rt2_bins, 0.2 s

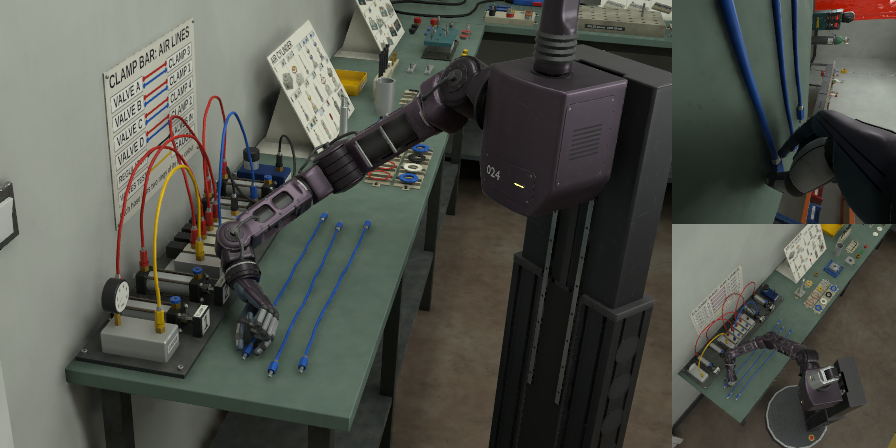R 503 -197 11, 62 41 -67, -58 82 -3, 11, tips 13 23 105, 13 56 105, 5 37 62, -8 34 56, -18 33 51. Base. Camera 1131 990 924, -50 -74 -45, -84 55 3

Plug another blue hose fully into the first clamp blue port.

0 128 128 128 128 128 128 221 128 128 128 128 128 128 128 128 128 128 128 128 128 128 127 128 128 128
